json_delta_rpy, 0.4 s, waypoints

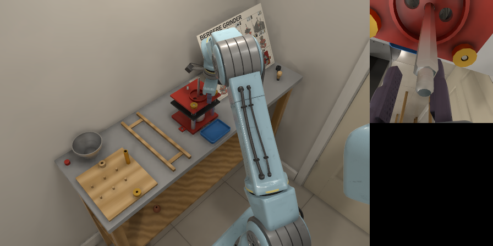R 545 -304 967, 0 0 -100, 55 -84 0, 35. Base. Camera 19 331 1705, 49 -46 -74, -69 -73 0

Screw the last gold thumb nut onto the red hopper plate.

{"arm": {"position": {"x": -41.2, "y": 135.3, "z": -21.3}, "rotation": {"roll": 0.1, "pitch": 0.0, "yaw": 22.3}}}
